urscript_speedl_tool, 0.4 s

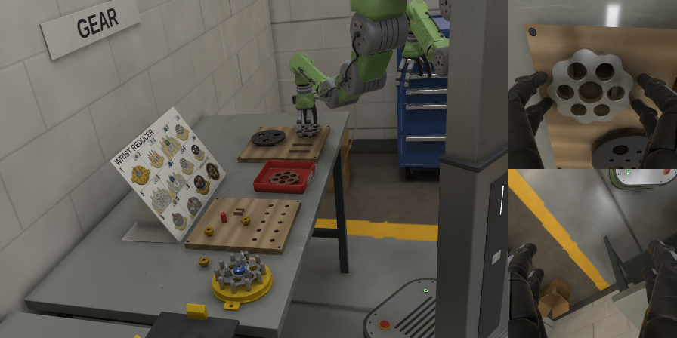R 543 617 1870, 0 100 0, -78 0 -62, 126, tips 18 -74 147, 18 74 147, -18 74 147, -18 -74 147. L 113 737 1805, 0 100 0, -28 0 -96, 106, tips 19 61 147, 18 -61 147, -18 -61 146, -18 61 147. Base. Camera 761, -6 44 90, 99 14 0

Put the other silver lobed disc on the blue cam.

speedl(in_tool([0.000, 0.000, 0.000, 0.00, 0.00, 0.00]), a=5) # right
rq_move(0) # right
set_thumb([0.000, 0.000, 0.000]) # right
set_index([0.000, 0.000, 0.000]) # right
set_middle([0.000, 0.000, 0.000]) # right
set_ring([0.000, 0.000, 0.000]) # right
speedl(in_tool([0.003, 0.001, -0.003, 0.00, 0.00, 0.00]), a=5) # left
rq_move(63) # left
set_thumb([0.000, -0.020, -0.002]) # left
set_index([0.000, 0.018, 0.000]) # left
set_middle([0.000, 0.024, -0.001]) # left
set_ring([0.000, -0.018, 0.000]) # left
set_base([0.000, 0.000, 0.000])
